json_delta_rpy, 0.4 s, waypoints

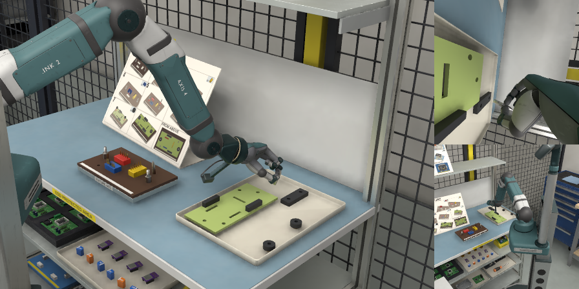R 363 -618 927, -18 -77 -62, 94 -32 12, 0, tips 18 35 106, 19 53 108, 7 44 67. Base. Camera -906 -447 1608, 91 -1 -42, 0 -100 1

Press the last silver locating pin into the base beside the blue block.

{"arm": {"position": {"x": 0.4, "y": -31.8, "z": -16.2}, "rotation": {"roll": -6.6, "pitch": 9.0, "yaw": 3.6}, "grip": 0.01, "thumb": {"thumb_x": -0.3, "thumb_y": 1.5, "thumb_z": -1.1}, "index": {"index_x": 0.5, "index_y": -3.0, "index_z": -1.5}, "middle": {"middle_x": 0.0, "middle_y": 0.1, "middle_z": 0.2}}}
